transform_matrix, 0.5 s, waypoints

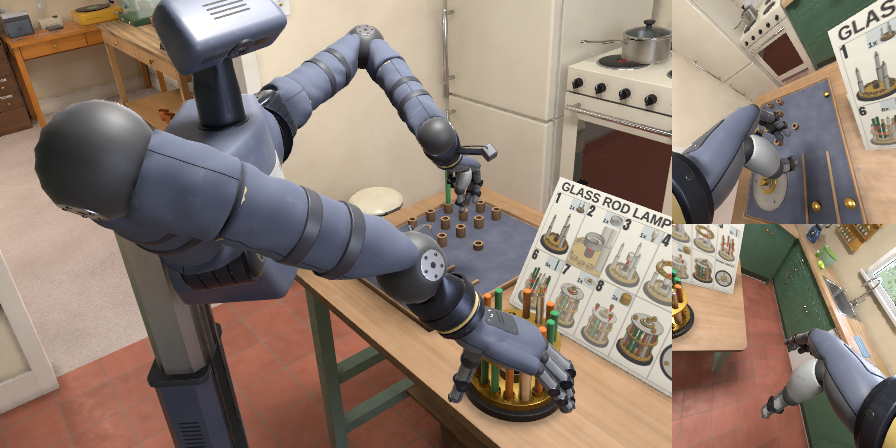R 413 -372 340, 0 0 -100, 100 0 0, 96, tips 15 -12 123, 21 106 124, 4 106 125, -13 107 122, -28 104 102. L 470 304 228, 0 1 -100, -54 -84 -1, 32, tips 15 -23 125, 24 -70 126, 6 -70 125, -10 -40 66, -21 -39 59. Base. Camera 287 -917 892, -8 87 -49, 99 3 -11
right matrix: -0.001 1.000 -0.001 0.413 1.000 0.001 0.002 -0.372 0.002 -0.001 -1.000 0.340; gripper: 0.096; thumb: 0.015 -0.012 0.123; index: 0.021 0.106 0.124; middle: 0.004 0.106 0.125; ring: -0.013 0.107 0.122; little: -0.028 0.104 0.102
left matrix: 0.839 -0.545 0.001 0.470 -0.545 -0.839 0.009 0.304 -0.004 -0.008 -1.000 0.228; gripper: 0.032; thumb: 0.015 -0.023 0.125; index: 0.024 -0.070 0.126; middle: 0.006 -0.070 0.125; ring: -0.010 -0.040 0.066; little: -0.021 -0.039 0.059
base: 0.000 0.000 0.000

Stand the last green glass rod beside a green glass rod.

right matrix: -0.001 1.000 0.000 0.413 1.000 0.001 0.001 -0.372 0.001 0.000 -1.000 0.340
left matrix: 0.875 -0.483 0.003 0.470 -0.483 -0.875 0.004 0.494 0.000 -0.005 -1.000 0.222; ring: -0.010 -0.040 0.065; little: -0.021 -0.040 0.059
